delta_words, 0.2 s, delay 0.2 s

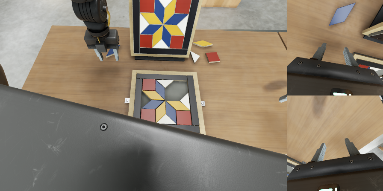R 517 417 151, -1 100 0, 80 1 -60, 62. L -147 439 374, 0 100 0, 100 0 1, 57. Base. Head 14 66. Camera 505, 0 91 41, 100 0 0

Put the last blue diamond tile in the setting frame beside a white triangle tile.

R right 0 L left 7 down 7 away 74 tipaway 1 cw 12 close 3 B500500500
